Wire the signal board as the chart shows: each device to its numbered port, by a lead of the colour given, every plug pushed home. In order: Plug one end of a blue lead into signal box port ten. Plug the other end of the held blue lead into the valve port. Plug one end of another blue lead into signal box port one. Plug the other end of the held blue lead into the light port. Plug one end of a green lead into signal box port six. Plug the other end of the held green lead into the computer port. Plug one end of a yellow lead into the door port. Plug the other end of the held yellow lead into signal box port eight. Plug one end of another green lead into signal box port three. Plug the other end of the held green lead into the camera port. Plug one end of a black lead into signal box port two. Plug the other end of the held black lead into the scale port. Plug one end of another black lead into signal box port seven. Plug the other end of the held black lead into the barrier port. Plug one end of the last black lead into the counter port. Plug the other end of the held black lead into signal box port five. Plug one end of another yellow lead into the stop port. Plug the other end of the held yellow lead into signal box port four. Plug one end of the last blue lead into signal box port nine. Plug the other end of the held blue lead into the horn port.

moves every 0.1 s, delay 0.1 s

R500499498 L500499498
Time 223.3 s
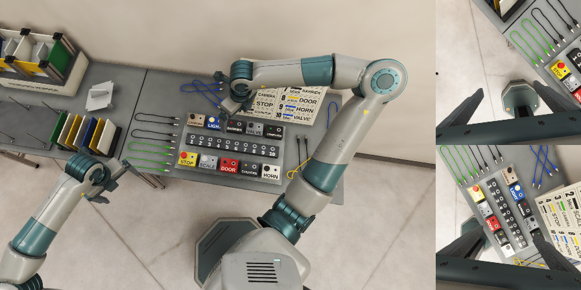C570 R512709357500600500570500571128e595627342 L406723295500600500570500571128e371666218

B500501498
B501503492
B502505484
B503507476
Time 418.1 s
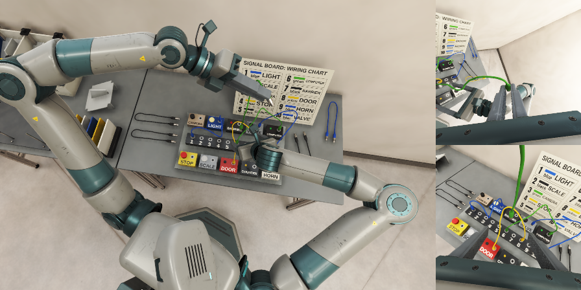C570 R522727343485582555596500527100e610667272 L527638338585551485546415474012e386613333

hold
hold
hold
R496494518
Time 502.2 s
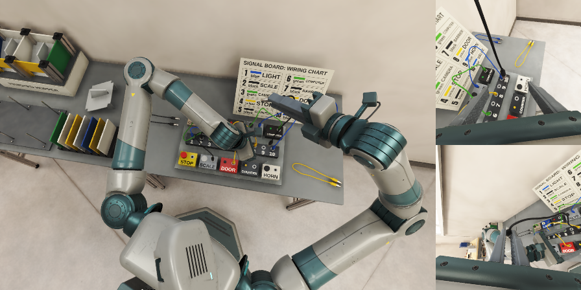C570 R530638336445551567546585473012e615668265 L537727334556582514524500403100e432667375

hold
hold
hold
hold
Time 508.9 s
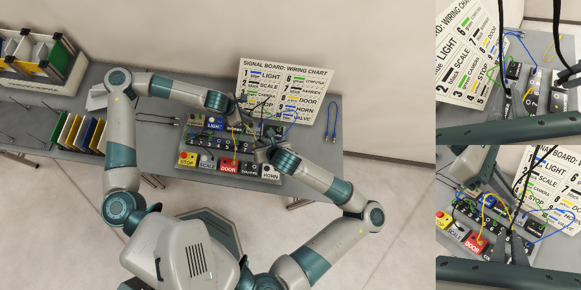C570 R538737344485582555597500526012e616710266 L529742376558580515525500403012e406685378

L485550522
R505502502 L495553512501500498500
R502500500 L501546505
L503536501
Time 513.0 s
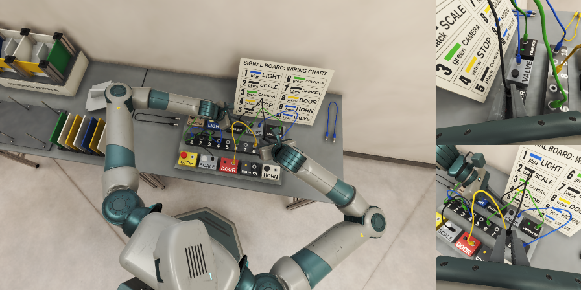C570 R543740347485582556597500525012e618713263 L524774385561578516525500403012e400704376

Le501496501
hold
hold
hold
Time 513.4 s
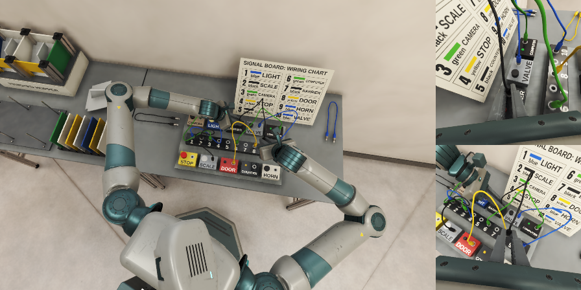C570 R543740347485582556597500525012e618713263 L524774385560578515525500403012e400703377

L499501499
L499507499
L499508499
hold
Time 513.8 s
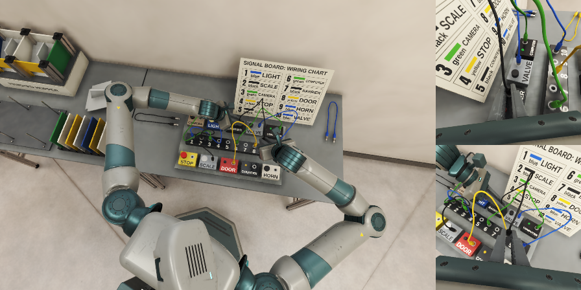C570 R543739347485582556597500526012e618712263 L524774385561578516525500403012e400703377

L499505499
R499500501 L499502499499500501511
R493501503 L499501499
R484503506 L499499499
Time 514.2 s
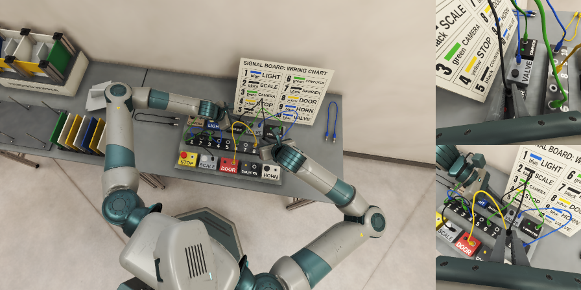C570 R543740347485582556597500525012e617713263 L524774385561578516525500403024e400704376

R473508511 L494490497
R465515514 L487481495
R467529515 L477469493
R473541514501500500500 L471459492499498499504
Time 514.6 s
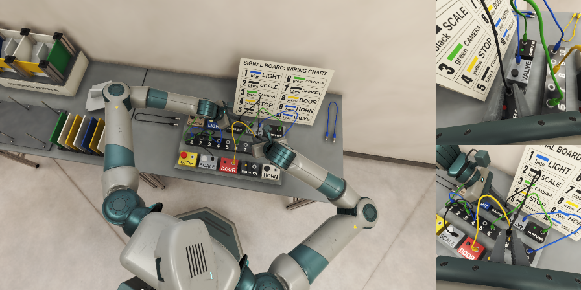C570 R535743351486582556597500526012e613714270 L522771385561578515525500403023e398702376

R483549511 L470447491494493498500
R491550508 L474438491488488496500
R497544505501500501500e495523494 L481432493482482494500e474472491
R499534503e497523492 L487433495479479493500e480474492
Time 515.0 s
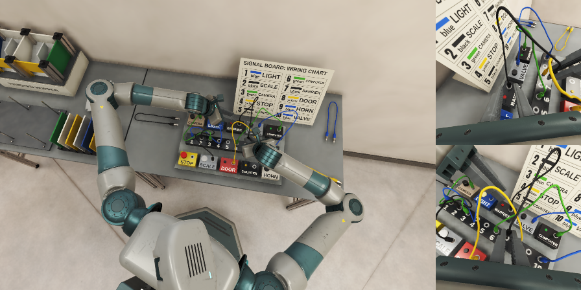C570 R529759355486582556597500525012e608724273 L513754383562577515533492406027e388695374

R500520501 L493450497483483494500e488481495
R500510500
hold
hold
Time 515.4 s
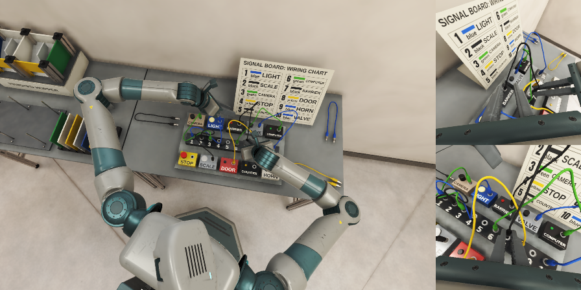C570 R529766356485581556597500525012e607729271 L510740382564576513548474416027e382688372

L500498499499500500500
hold
hold
hold
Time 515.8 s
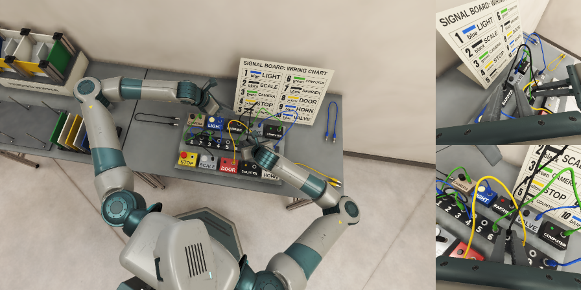C570 R529766356485581556597500525012e607730271 L510739382564576512548473417027e382688371

R501504498
R501509497
R501512497
R501511498
R501509498
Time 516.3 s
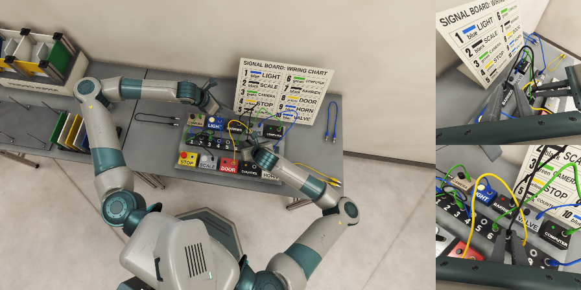C570 R529768356485581556597500525012e607731270 L510739382564576512548473417027e382688371

R500507498
R500506499
R500505499
hold
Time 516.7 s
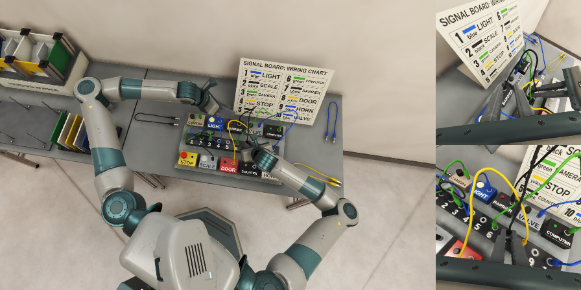C570 R529771356485581556597500525012e607733269 L510739382564576512548473417027e382688371

hold
hold
R500506498
R500510498
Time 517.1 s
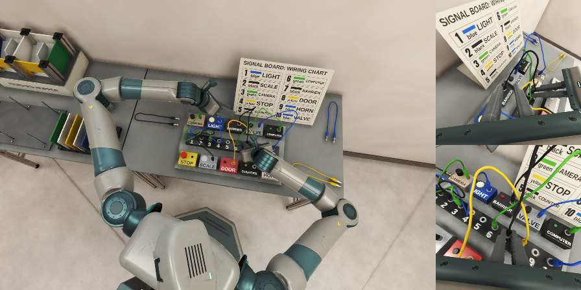C570 R529771356485581557597500525012e607733269 L510739382564576512548473416027e382688371

R500514498
R500515499
R500514499
hold
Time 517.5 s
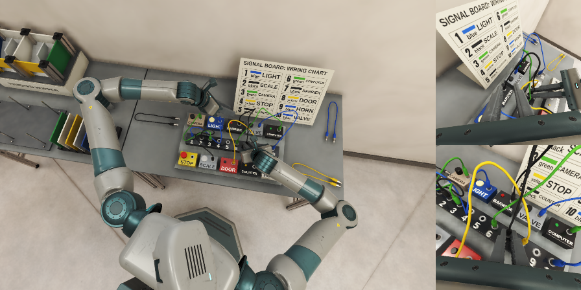C570 R529773356485580558597500525013e607734268 L510739382564576512548473416027e382688371

hold
R500503498
R500497498
R500495498
hold
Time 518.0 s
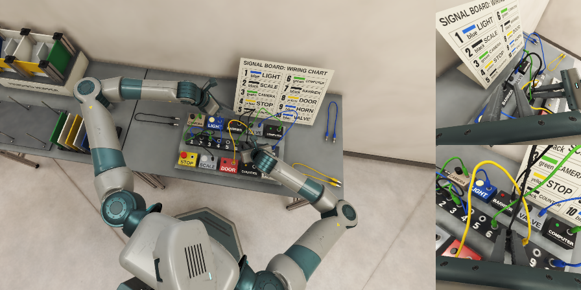C570 R529773356485581557597500525012e607734268 L510740382564576512548473417027e382688371

hold
L500498497
hold
hold
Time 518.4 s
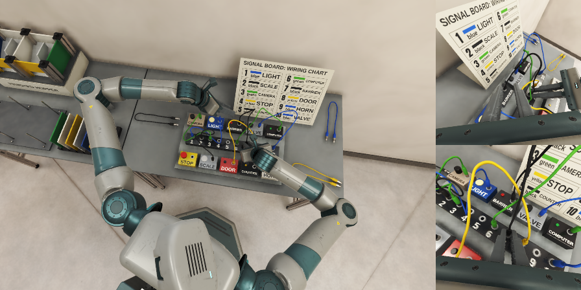C570 R529773356485581556597500525012e607734269 L510739382564576512548473417027e382688371

R500501498 L492499500497497499500
R500506498 L483499502493493498500
R500507498 L468499505485486496500
L458500508478480494500
R500504498 L449501511472475493500
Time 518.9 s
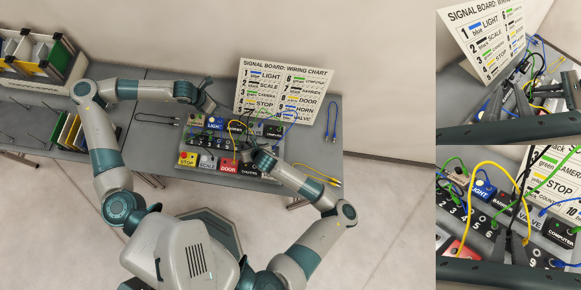C570 R529773356485581557597500525012e607734268 L506739383565575511553466422027e377689369

R500502498498500500512 L444501513468472492500
R500501498 L442500513466471492500
R501497498 L440500512465471493500
R502490494 L440499511465471493500
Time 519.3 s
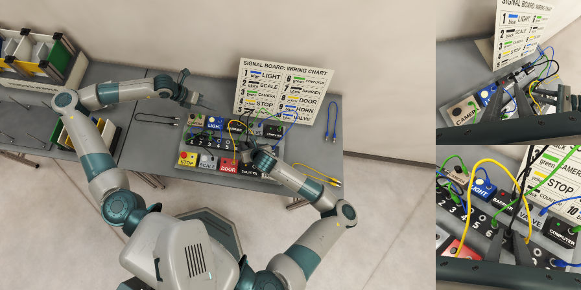C570 R529774356485581556597500525024e607734268 L488740387568573506567441456027e360693360

R503483488 L440499511464471494500
R505474479 L441500511464471495500
R508465473 L441500511463472496500
R510457469 L441502510463473496500
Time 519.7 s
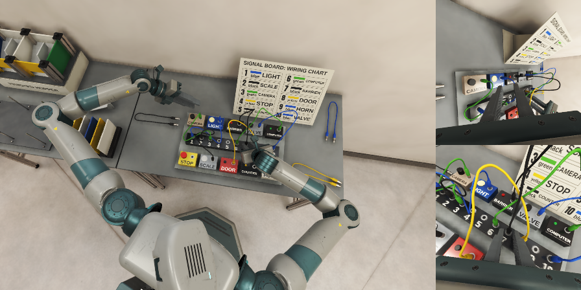C570 R530770353485581556597500525024e608732268 L469740391573569501569428506027e346694348

R511451468 L441505510463473497500
R512447472 L443512510462474497500
R513444477 L445520510462474498500
R515442483499500499500 L451530508461475499500
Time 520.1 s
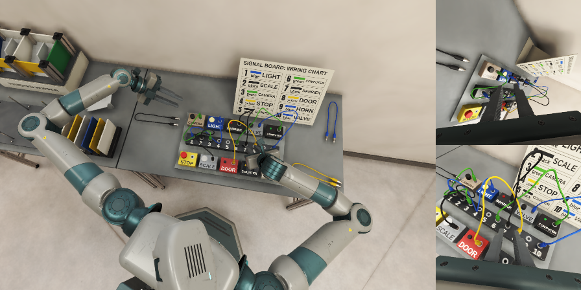C570 R533755343485581557597500525024e614722264 L450742395576565496556438554027e337695339

R515440486 L456538507461475500500
R515442488 L463544505461475500500
R514446489 L467549504462477501500
R512455491 L471551504469481501500
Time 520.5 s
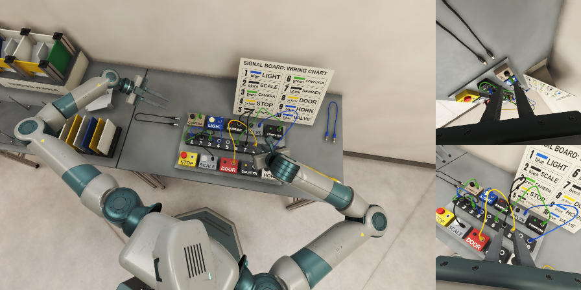C570 R538737339486581556597500525024e618709263 L434753398579561489535470589027e335696335

R509465493 L473551504477487501500
R506478495 L478543503487492501500e507507510
L483534502e507505509
L489520501
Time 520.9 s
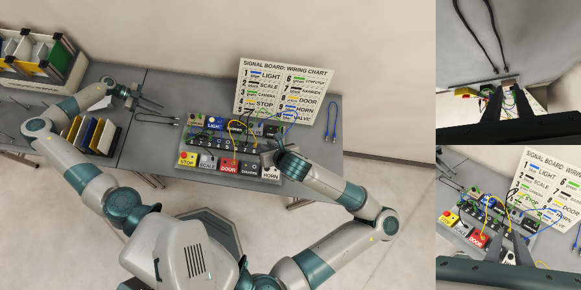C570 R541724337486582556597500525024e620700261 L425769400581557485519499598027e337699338

hold
hold
hold
hold
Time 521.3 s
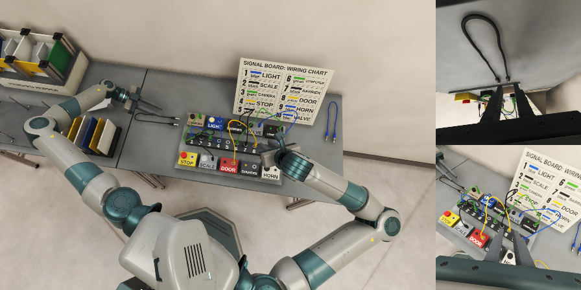C570 R541723336486582556597500525024e620699261 L423775400581557486517500598027e337700339

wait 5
L509502497
L519506496
L534513494500499500500
L543519493
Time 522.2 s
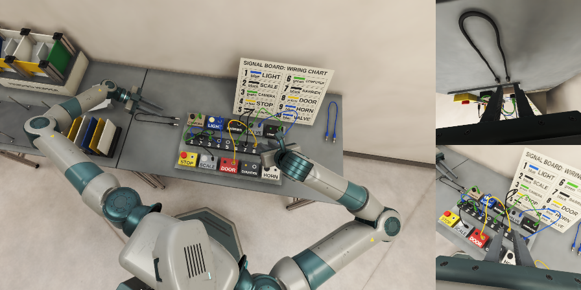C570 R541723336486582556597500525024e620699261 L425776400581557486517500598027e338700339

L537523493
L524525494
L511520497
R500499498 L504513498
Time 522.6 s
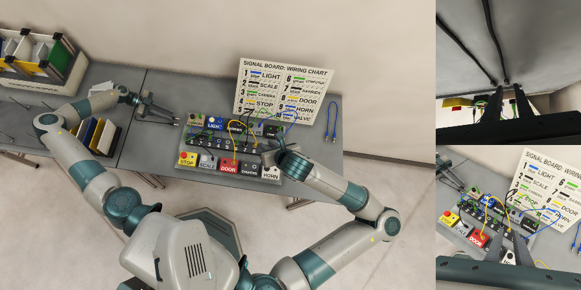C570 R541723336486582556597500525024e620699261 L436783398581557486517500599027e342703344

hold
hold
hold
L500501499500500500472
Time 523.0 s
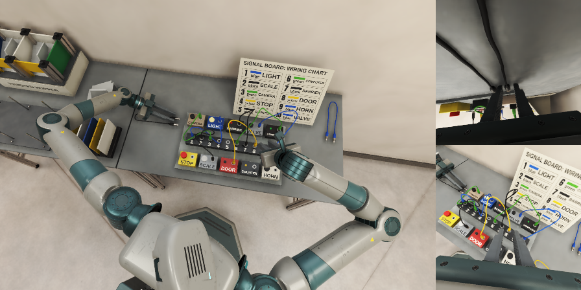C570 R541723336486582556597500525024e620699261 L437786398581557487516500599027e343704345

hold
hold
hold
hold
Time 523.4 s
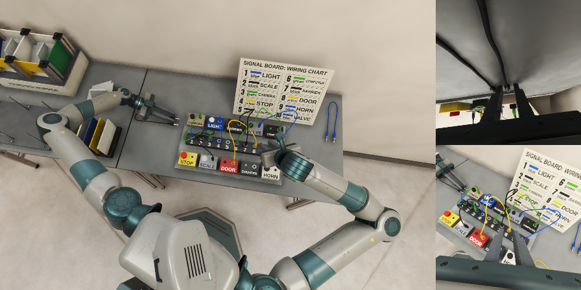C570 R541723336486582556597500525024e620699261 L437786398581557486516500599027e343704345

hold
hold
L501501499
hold
hold
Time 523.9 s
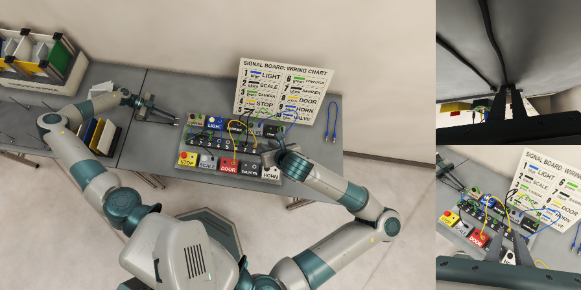C570 R541723336486582556597500525024e620699261 L437786398581557486517500599012e343704345

L501493499
L501483499
L502467499
L503454497
L508442493502502500500
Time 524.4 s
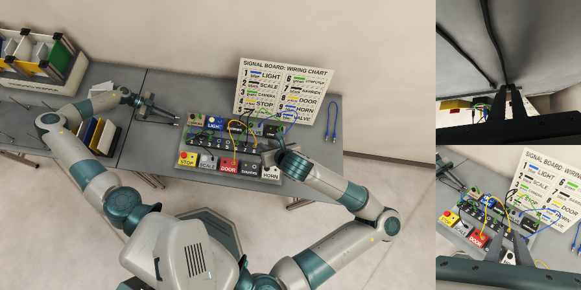C570 R541724337486582556597500525024e620699261 L437782398581557486516500599012e342703344

L512436489503503501500
L517433485504506502500
L521433482505508502500
L523433480507509502500
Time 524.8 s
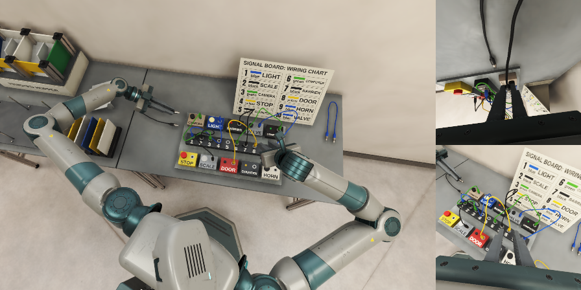C570 R541723336486582556597500525024e620699261 L440763396580559486519498598012e338698340

L524433479508509502500
Re500501501 L523433479508509502500e504487505
L523433479508510502500
L524433479508510501500
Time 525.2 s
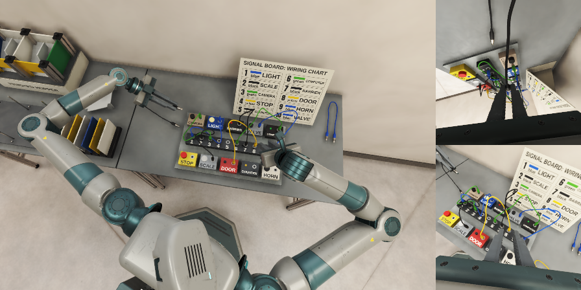C570 R541723336486582556597500525024e620699261 L448742390577562483528490595012e337695339

L524434479509510501500
L524433479509509501500
L523433480510509501500
L523433480510509501500e520479519
